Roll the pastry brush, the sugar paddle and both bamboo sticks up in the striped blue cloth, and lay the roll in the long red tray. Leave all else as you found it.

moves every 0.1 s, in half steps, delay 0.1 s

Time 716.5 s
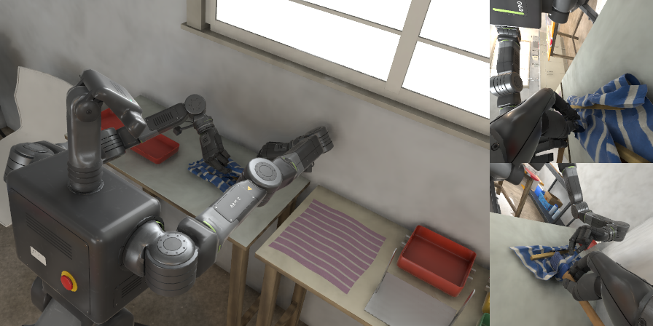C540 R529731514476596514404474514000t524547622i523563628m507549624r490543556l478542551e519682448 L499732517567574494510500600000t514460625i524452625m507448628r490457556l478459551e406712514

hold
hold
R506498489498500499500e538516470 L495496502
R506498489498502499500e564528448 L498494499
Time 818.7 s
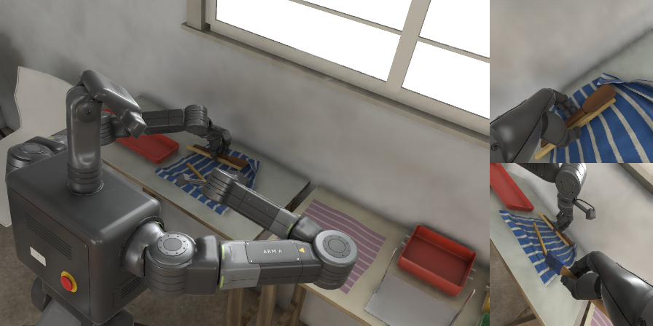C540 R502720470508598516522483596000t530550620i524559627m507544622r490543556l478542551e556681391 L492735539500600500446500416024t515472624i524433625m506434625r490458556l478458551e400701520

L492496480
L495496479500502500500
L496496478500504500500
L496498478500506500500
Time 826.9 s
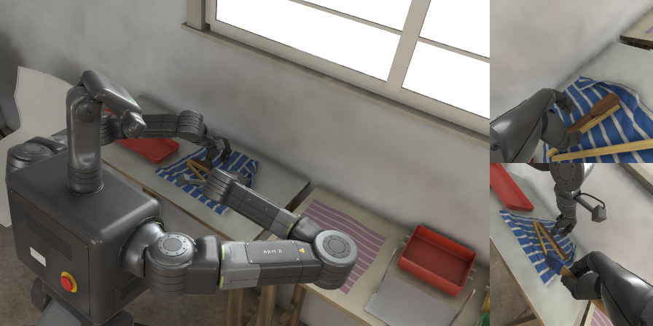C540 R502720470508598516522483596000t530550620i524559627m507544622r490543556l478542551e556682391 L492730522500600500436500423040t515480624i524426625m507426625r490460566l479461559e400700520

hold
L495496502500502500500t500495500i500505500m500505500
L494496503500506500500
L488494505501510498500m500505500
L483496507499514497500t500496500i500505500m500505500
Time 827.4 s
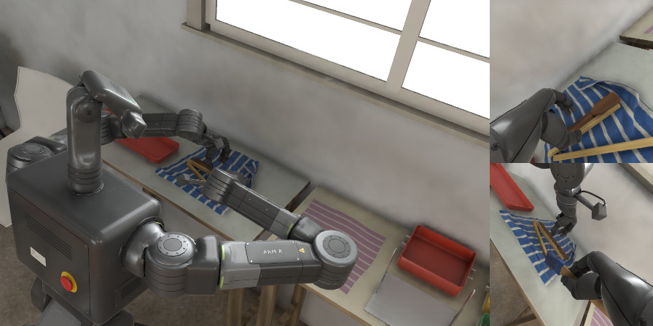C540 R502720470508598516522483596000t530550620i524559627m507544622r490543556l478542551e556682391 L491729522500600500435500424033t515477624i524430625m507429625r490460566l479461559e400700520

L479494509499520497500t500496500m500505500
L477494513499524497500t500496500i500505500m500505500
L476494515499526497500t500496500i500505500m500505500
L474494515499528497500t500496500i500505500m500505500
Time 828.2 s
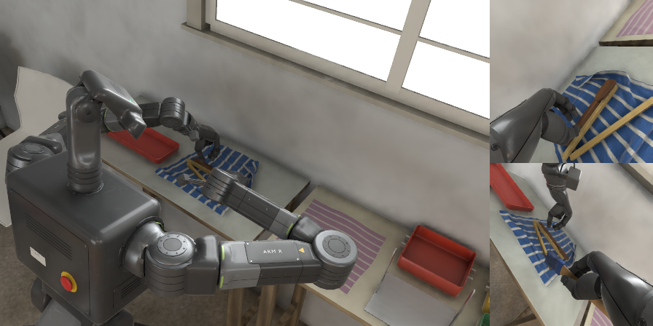C540 R502720471508598516522483596000t530550620i524559627m507544622r490543556l478542551e556682391 L483728527503600499414502449012t515468624i524441625m507442625r490460566l479461559e384699522

L476494515499528497500t500496500i500505500m500506500
L475492514499528497500t500495500i500505500m500505500
L475494514499528497500t500495500i500504500
L475496514497530496500t500495500
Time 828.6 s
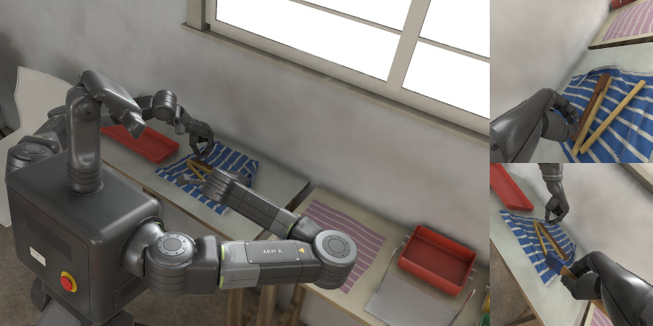C540 R502720471508598516522483596000t530550620i524559627m507544622r490543556l478542551e556682391 L479727530504600498406503467000t515463624i524447626m507448626r490460566l479461559e377698522

L475498514499530497500t500498500
L475500514499528497500t500495498i499503498m499503498r500500499
L476500515500528496500t501491497i498505498m499505498r500500497l500500498
L476502515500528496500t501486494i498507497m499507496l501500497
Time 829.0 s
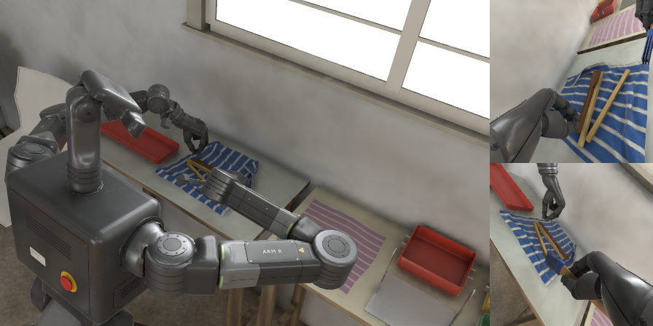C540 R502720471508598516522483596000t530550620i524559627m507544622r490543556l478542551e556682391 L474727533505600496401505486000t515459624i524450625m506449626r490460566l479461559e372697522

L476506512500528496500r500500497
L476506512500528496500r500500497l501499498
L477506513500528496500r500500497l500500498
L479506514502530496500r500500497l500500498
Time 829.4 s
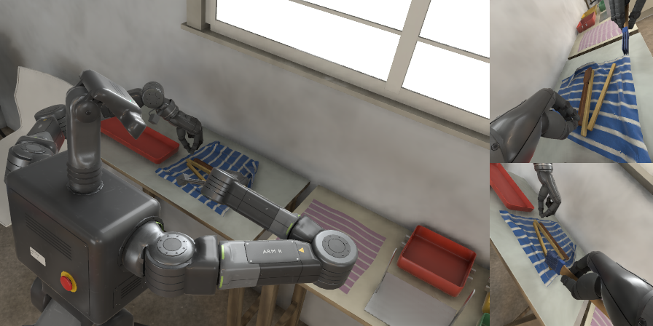C540 R502720471508598516522483596000t530550620i524559627m507544622r490543556l478542551e556682391 L469728536508600495400508505000t515457623i524450625m506451625r490460562l479460556e369699521

Rt488531479 L477506513502530496500r500500497l500500498
L477506513500528496500r500500497l500499498
L476506512500526496500r500499498l500499498
L478504511500526496500r500499498l500499498
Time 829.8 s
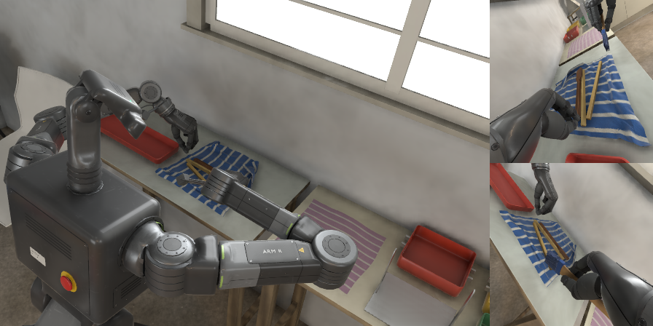C540 R502720471508598516522483596000t530550620i524559627m507544622r490543556l478542551e556682391 L465729538510599494404511525000t515457623i524451625m506451624r491460559l479460553e368700521

L482504509501522498500
L487502507501518498500r499499499l500499499
L490502506500512500500
L491500504500508500500r499499499
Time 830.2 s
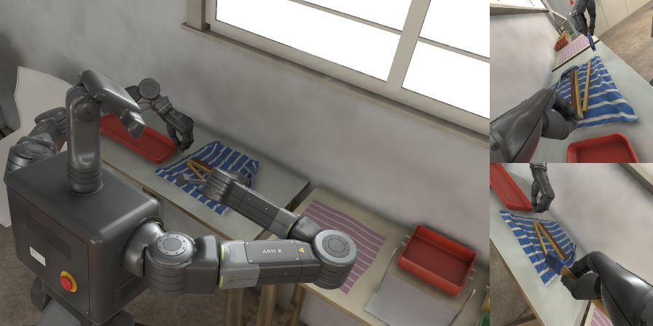C540 R502720471508598516522483596000t530550620i524559627m507544622r490543556l478542551e556682391 L461731540511599492409513539000t515457623i524451625m506451624r490459557l478459551e369701520

L495500502500504500500r500498499
hold
L499498497
hold
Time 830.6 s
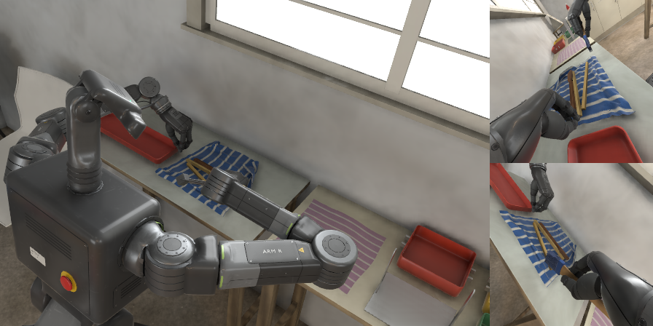C540 R502720471508598516522483596000t530550620i524559627m507544622r490543556l478542551e556682391 L460731541511599492411513543000t515457623i524451625m506451624r490457556l478458551e370701520

hold
L498498499500498500500
L498498499500496500500
L499498497500492500500
L499498497499486502500
L499498497501482503500e482492500
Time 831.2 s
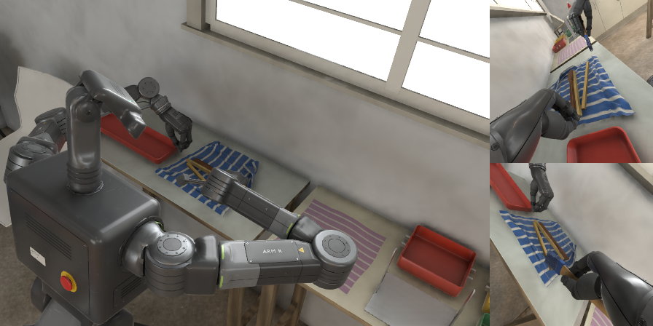C540 R502720471508598516522483596000t530550620i524559627m507544622r490543556l478542551e556682391 L460731541511599492410513541000t515457623i524451625m506451624r490457556l478458551e369701520

L499500497501478503500
L499498497501476503500
L499500497501474503500
L499500497501474503500
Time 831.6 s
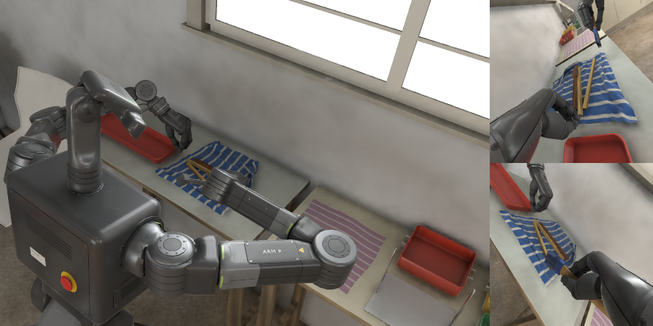C540 R502720471508598516522483596000t530550620i524559627m507544622r490543556l478542551e556682391 L460731541510599494404511527000t515457623i524451625m506451624r490457556l478458551e365700520

L498500499501472503500
L499500497501472503500
L499500497501474503500
L499500497499474502500
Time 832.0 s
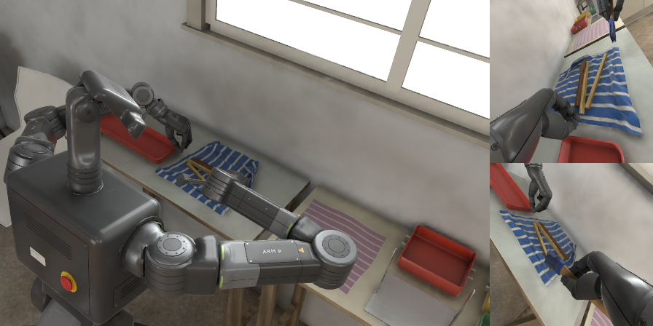C540 R502720471508598516522483596000t530550620i524559627m507544622r490543556l478542551e556682391 L460732541509600496401509509000t515457623i524451625m506451624r490457556l478458551e361699519

L500498500499474502500
L500500500501474503500
L500500500501474503500
L499500497500474504500
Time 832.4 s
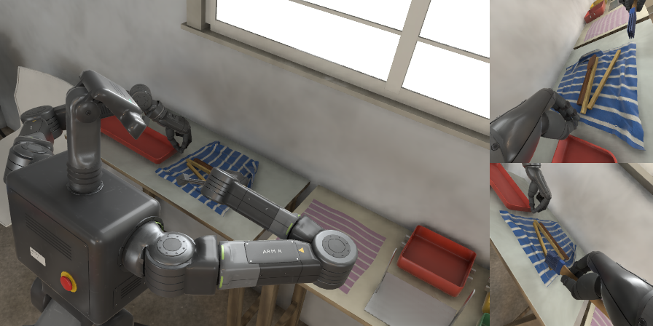C540 R502720471508598516522483596000t530550620i524559627m507544622r490543556l478542551e556682391 L460732541508600497401508491000t515457623i524451625m506451624r490457556l478458551e359698519

L499500497500474504500
L499500497501474503500
L499500497501474503500
L496500498501472503500
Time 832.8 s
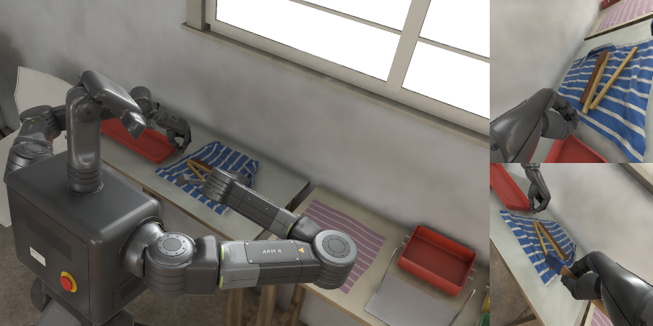C540 R502720471508598516522483596000t530550620i524559627m507544622r490543556l478542551e556682391 L460733541506600498404505473000t515457623i524451625m506451624r490457556l478458551e359698519

L499500497501472503500
L499500497501474503500
L499500497500474504500e510496503
L499500497500474504500e510496503
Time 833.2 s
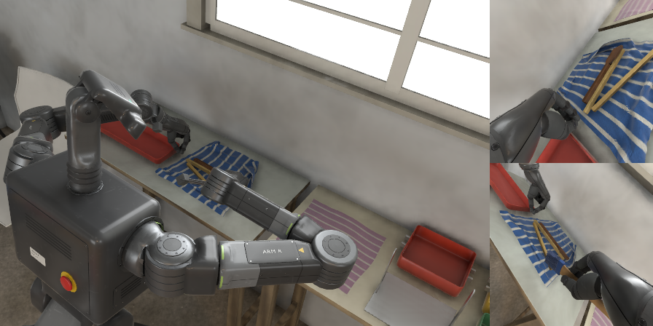C540 R502720471508598516522483596000t530550620i524559627m507544622r490543556l478542551e556682391 L460733541504600499410504456000t515457623i524451625m506451624r490457556l478458551e359699519

L501500498501474503500e512498504
L501502498501474503500
L500500500501474503500
L498500499500474504500
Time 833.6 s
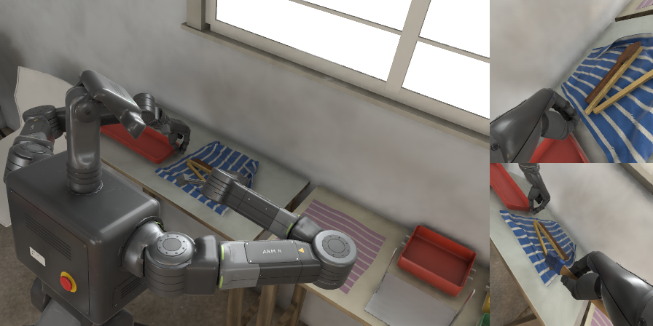C540 R502720471508598516522483596000t530550620i524559627m507544622r490543556l478542551e556682391 L460734541502600500420502440000t515457623i524451625m506451624r490457556l478458551e361698519

L498502499500476504500
L499510497501484503500
L502516496
L500518496
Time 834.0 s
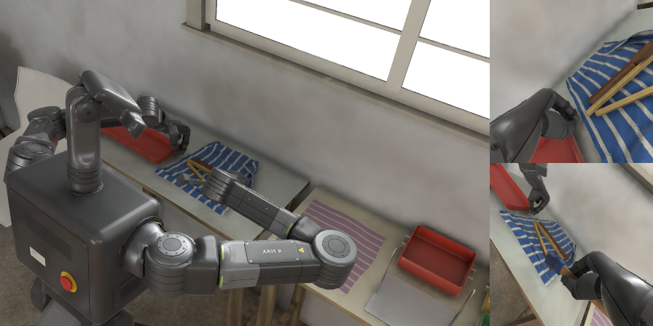C540 R502720471508598516522483596000t530550620i524559627m507544622r490543556l478542551e556682391 L460735542500600500430500429000t515457623i524451625m506451624r490457556l478458551e364699520

L502514496500500500500
hold
hold
hold
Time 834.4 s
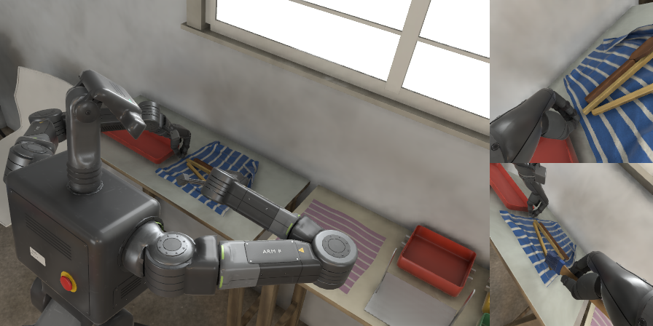C540 R502720471508598516522483596000t530550620i524559627m507544622r490543556l478542551e556682391 L460738541500600500430500428000t515457623i524451625m506451624r490457556l478458551e364701519

hold
L502498496
L503500495
L506500494
L505500496
L506498494
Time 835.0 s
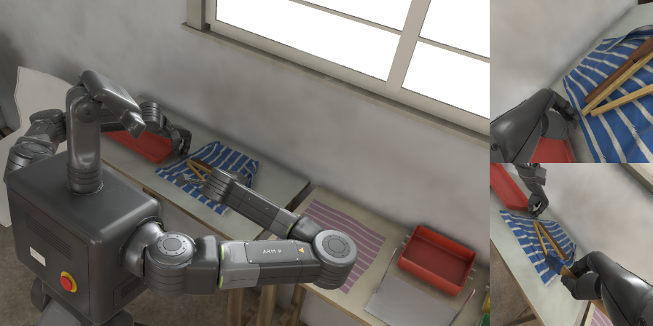C540 R502720471508598516522483596000t530550620i524559627m507544622r490543556l478542551e556682391 L461738541500600500430500428000t515457623i524451625m506451624r490457556l478458551e365701519

L506498494
L506498492
L506498494
L505498496
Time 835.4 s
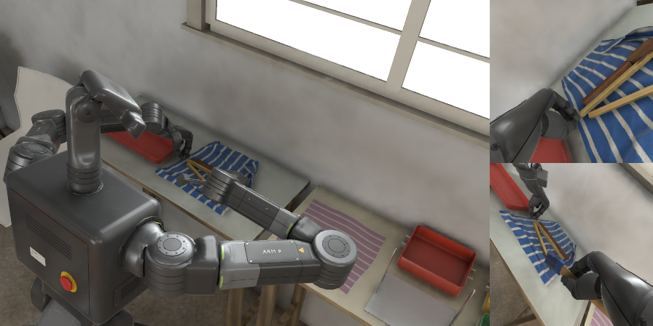C540 R502720471508598516522483596000t530550620i524559627m507544622r490543556l478542551e556682391 L462739540500600500430500428000t515457623i524451625m506451624r490457556l478458551e366702519

L506498497
L506498497
L505498496i498507498m500507497
L505496496
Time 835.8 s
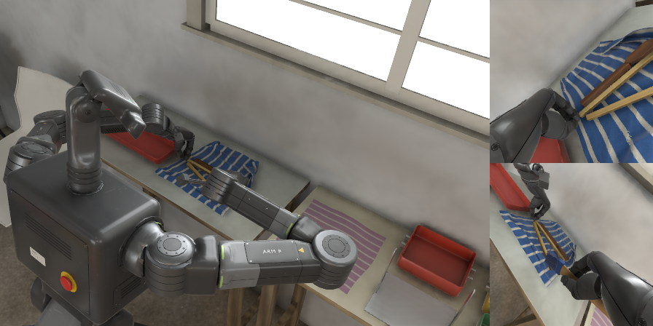C540 R502720471508598516522483596000t530550620i524559627m507544622r490543556l478542551e556682391 L463739539500600500430500428000t515457623i524451625m506451624r490457556l478458551e367702520

L506496494
L506496494t501488496
L505498496
hold
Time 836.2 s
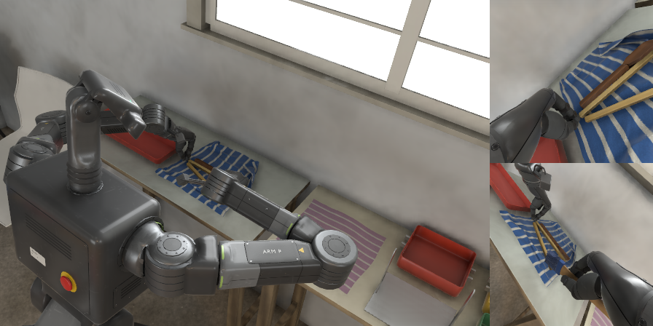C540 R502720471508598516522483596000t530550620i524559627m507544622r490543556l478542551e556682391 L464739538500600500430500428000t515458624i524452625m507452625r490457556l478458551e368702520

hold
Lt501487495m499507497
hold
Lt501486495
Li498507497
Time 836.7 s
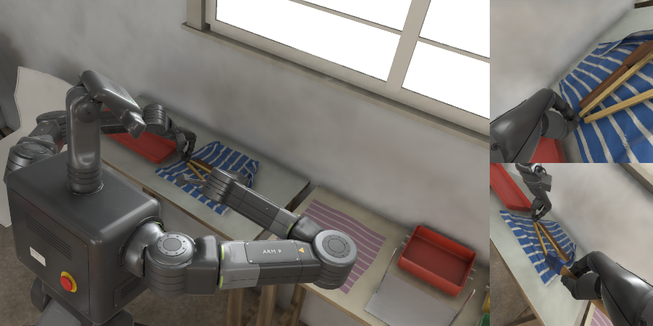C540 R502720471508598516522483596000t530550620i524559627m507544622r490543556l478542551e556682391 L465739538500600500430500428000t515458624i524452625m507452625r490457556l478458551e369702520

Lt501486495
Lm498507496
L498496499
L495492502
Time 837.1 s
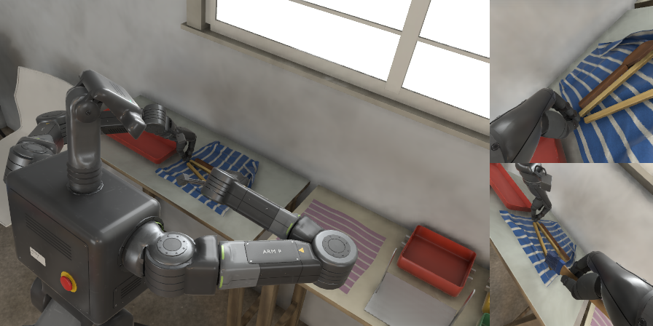C540 R502720471508598516522483596000t530550620i524559627m507544622r490543556l478542551e556682391 L465739538500600500430500428000t515458624i524452625m506452625r490457556l478458551e369702520

L491484504
L488476505500504500500
L489470503498510499500
L488464501499518497500
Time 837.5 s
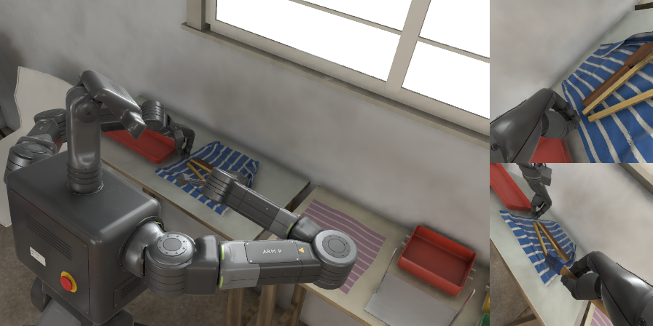C540 R502720471508598516522483596000t530550620i524559627m507544622r490543556l478542551e556682391 L463736539500600500429500429000t515458624i524452625m505452625r490457556l478458551e368701520

L487460500499522497500t501491497i498503499m500502498
L486458497499526497500r500500501
L486460497497528496500l500501501
L486462497497528496500t501491497
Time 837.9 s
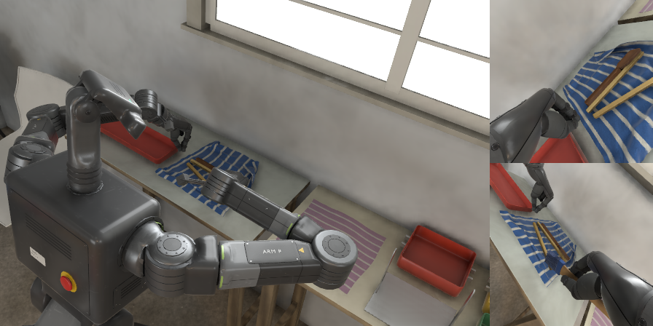C540 R502720471508598516522483596000t530550620i524559627m507544622r490543556l478542551e556682391 L461728539502600499419501441000t515457624i524451625m506451625r490457556l478458551e363697520

L483470498499528497500t501490497i499505498
L480478496499528497500
L476486494499528497500t501492497i499504498r500501501
L474490493499528497500t501492497i498504498
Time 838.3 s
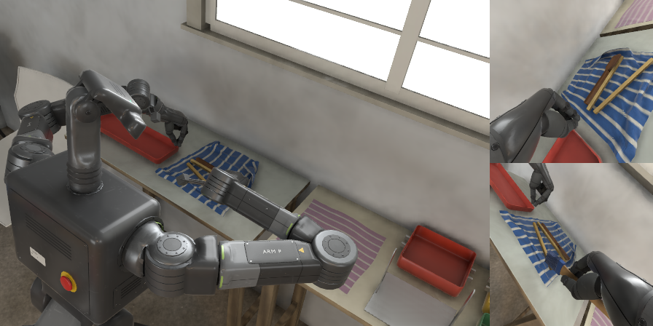C540 R502720471508598516522483596000t530550620i524559627m507544622r490543556l478542551e556682391 L457723539503600498409502458000t515457624i524451625m506451625r490457557l478459552e359695519

L474490493500530496500t501491496e471488491
L475492491502530496500t501489496i498506498m500505497l501500500
L475492491501528498500t501488496r500499499
L475494491499528497500t501488495i498507497l500499499
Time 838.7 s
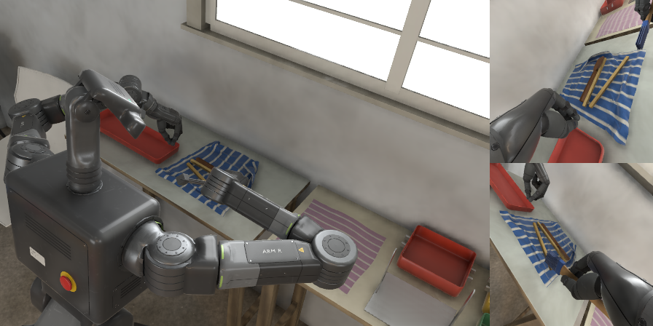C540 R502720471508598516522483596000t530550620i524559627m507544622r490543556l478542551e556681391 L453722537505600498403504477000t515456624i524450626m506451625r490458558l478459552e353693518

L476492494499528497500t501491497i498505498m500504498
L474492493499528497500
L475490491501528498500t501490496m500505497l501500500
L475492491501528498500t501491496
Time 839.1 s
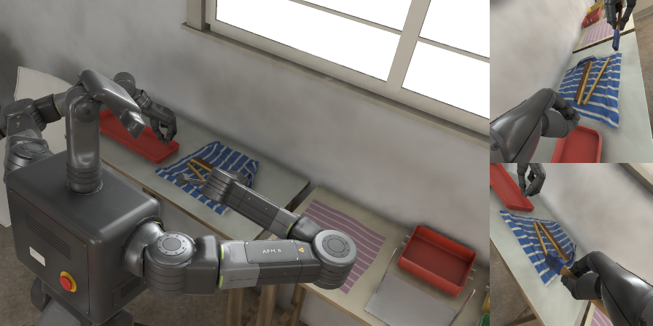C540 R502720471508598516522483596000t530550620i524559627m507544622r490543556l478542551e556681391 L448721536506600496400506496000t515456624i524450626m506450625r490457557l478458551e349692516

L475492491501528498500
L474492493499528497500t501490496i498506497
L475492491499528497500t501488495i498507497m499506497
L475490491499528497500
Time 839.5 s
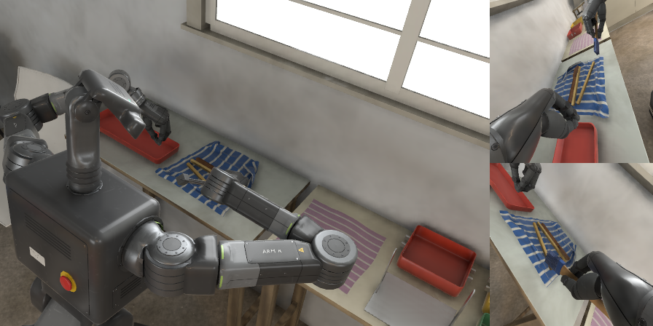C540 R502720471508598516522483596000t530550620i524559627m507544622r490543556l478542551e556681391 L443719535507600496402508516000t516457624i524450625m507451625r490457557l479458551e347692515

L476492490501528498500r499500499
L477492492501528498500
L480492494501524498500l500500499
L483492493499520497500
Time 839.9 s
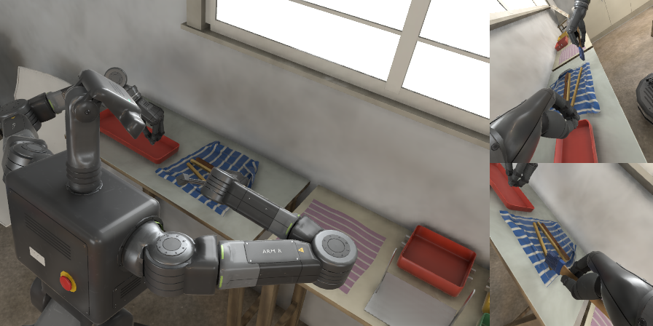C540 R502720471508598516522483596000t530550620i524559627m507544622r490543556l478542551e556681391 L438718534508600495406509534000t516456623i524450625m507451625r490457556l479458551e346692515

L487494495499514497500
L488496496500510500500
L495496497500506500500
hold
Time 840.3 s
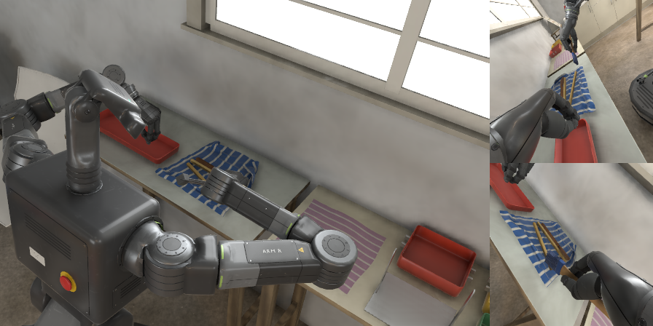C540 R502720471508598516522483596000t530550620i524559627m507544622r490543556l478542551e556681391 L436718533509599494410510543000t516456623i524450625m507451625r490457556l478458551e346692514

hold
L499498497
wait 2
R499498502
R497498505
R496500512504498500500
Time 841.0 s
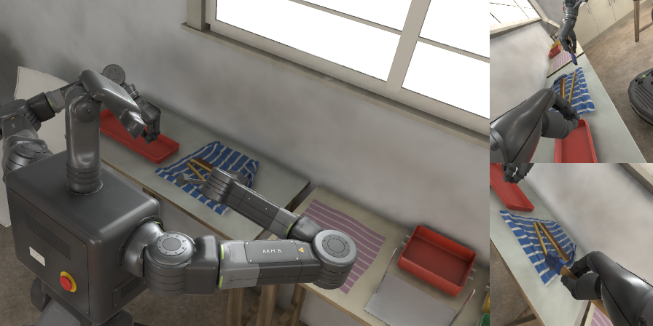C540 R502720471508598516522483596000t530550620i524559627m507544622r490543556l478542551e556681391 L436717533509599493410511543000t516456623i524450625m507451625r490457556l478458551e346692514

R495500518506496501500
R493500526508496502500
R491500534508496502500
R491500538511496501500
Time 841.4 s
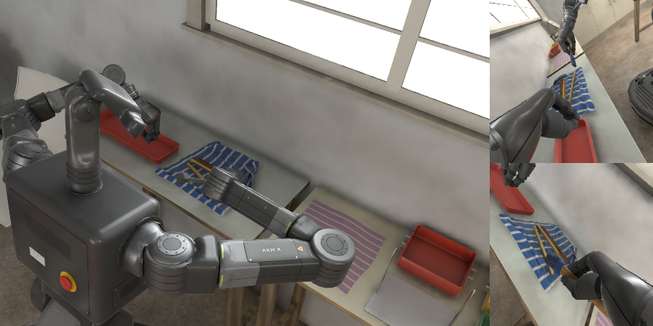C540 R501720475507598519520480596000t530550620i524559627m507544622r490543556l478542551e555683393 L436717533509599493410511543000t516456623i524450625m507451625r490457556l478458551e346692514

R493500539511494501500
R493500539512494502500
R491500538512494502500
R488500539512496502500e495510522
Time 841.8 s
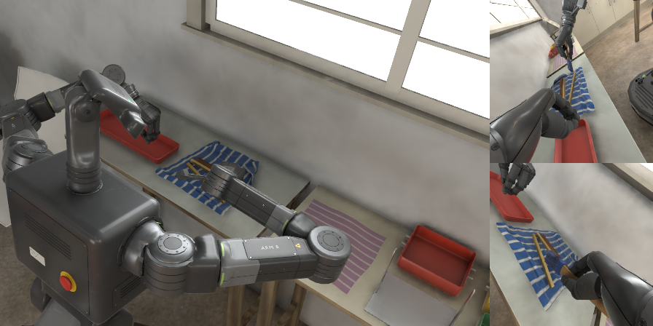C540 R499720483505597526517474595000t530550620i524559627m507544622r490543556l478542551e554685397 L436718533509599493410511543000t516456623i524450625m507451625r490457556l478458551e346692514

R487500541512496502500
R490500540511494501500
R491500538511494501500
R491500538512494502500
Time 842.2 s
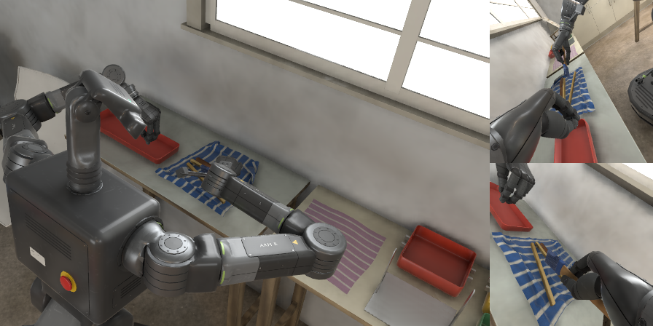C540 R497721492503594533514467593000t530550620i524559627m507544622r490543556l478542551e553688402 L436718533509599493410511543000t516456623i524450625m507451625r490457556l478458551e346692514

R490502540512496504500
R492502541510496503500
R490504540510496503500
R493506539511496501500
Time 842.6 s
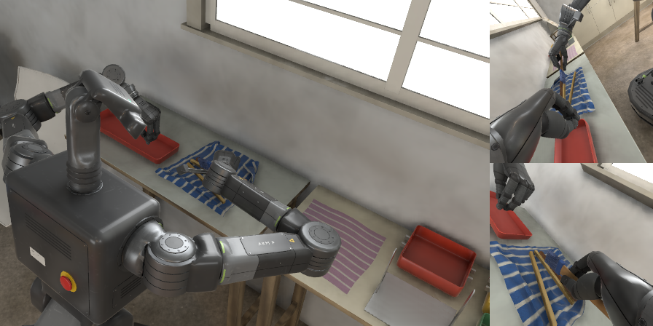C540 R495721500500592539512461591000t530550620i524559627m507544622r490543556l478542551e551691406 L436717533509599493410511543000t516456623i524450625m507451625r490457556l478458551e346692514

R494508537511496501500
R496510538509496500500e490512519
R493510539511496501500
R493508539510496503500
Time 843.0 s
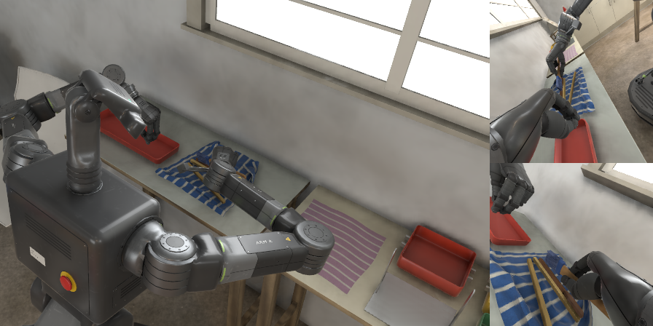C540 R493723509498589545510455589000t530550620i524559627m507544622r490543556l478542551e549695410 L435718533509599493410511543000t516456623i524450625m507451625r490457556l478458551e346692514

R493510539510496503500
R497508539508496502500
R496508538509496500500
R495510536509496500500
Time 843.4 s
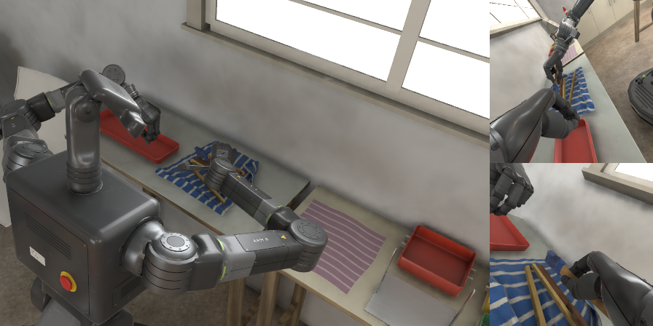C540 R492726517495586550508450586000t530550620i524559627m507544622r490543556l478542551e546698414 L435718533509599493410511543000t516456623i524450625m507451625r490457556l478458551e346692514

R493514530508496502500
R497520523506496501500
R499526515
R501528507
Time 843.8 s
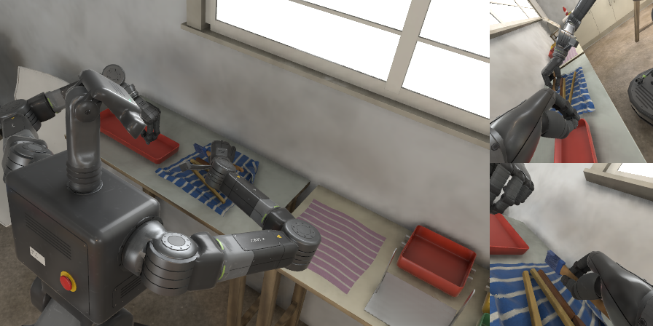C540 R490729524493584554506446584000t530550620i524559627m507544622r490543556l478542551e543702416 L435718533509599493410511543000t516456623i524450625m507451625r490457556l478458551e346692514

R501524503e492514502
R500518500e495508502
R500510500e496506503
R498506499e496504503
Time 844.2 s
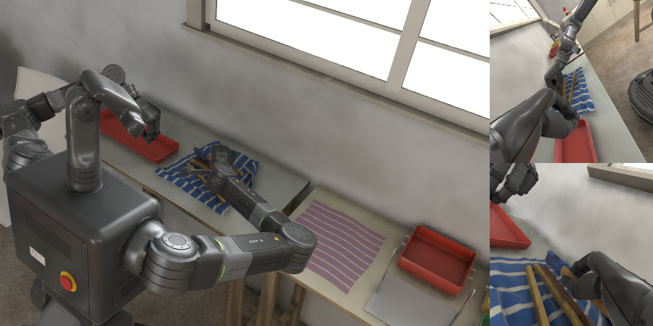C540 R490734526493584554505446584000t530550620i524559627m507544622r490543556l478542551e542705417 L435717533509599493410511543000t516456623i524450625m507451625r490457556l478458551e346692514

hold
hold
hold
hold
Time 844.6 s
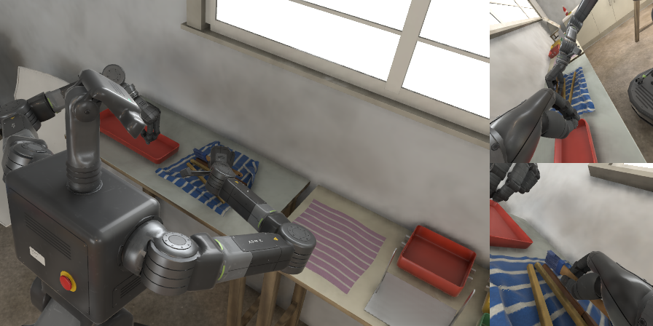C540 R490735526493584554505446584000t530550620i524559627m507544622r490543556l478542551e541706417 L435718533509599493410511543000t516456623i524450625m507451625r490457556l478458551e346692514

hold
R502496496
R505496496
hold
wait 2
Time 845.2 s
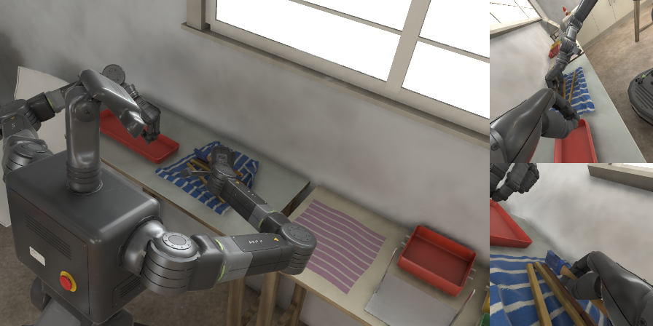C540 R491735526493584554505446584000t530550620i524559627m507544622r490543556l478542551e542705416 L435718533509599493410511543000t516456623i524450625m507451625r490457556l478458551e346692514

R499500497
R498502495
R497504494
hold
R499502497
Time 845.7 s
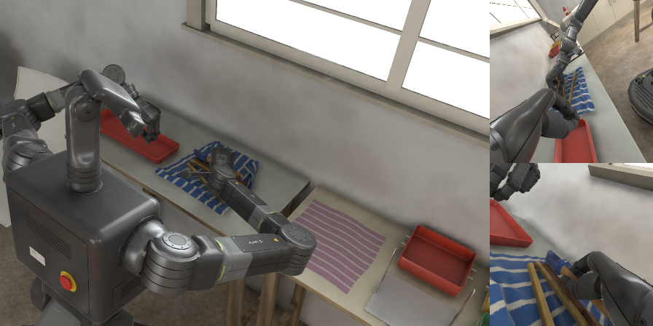C540 R490736525493584554505446584000t530550620i524559627m507544622r490543556l478542551e541706416 L435718533509599493410511543000t516456623i524450625m507451625r490457556l478458551e346692514

R499502497
hold
hold
Rt489531478m499496498
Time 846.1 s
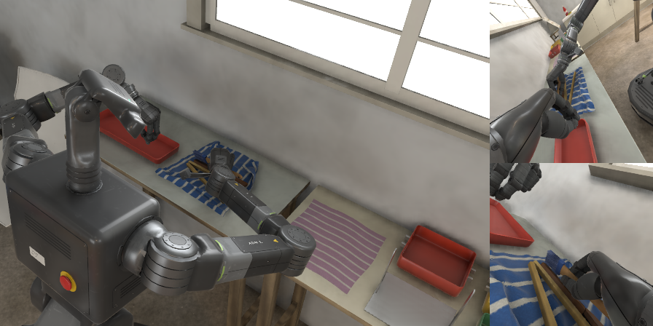C540 R490736525493584554505446584000t530550620i524559627m506544622r490543556l478542551e541707416 L435718533509599493410511543000t516456623i524450625m507451625r490457556l478458551e346692514

hold
hold
hold
Rt493517491i498486495m499497498
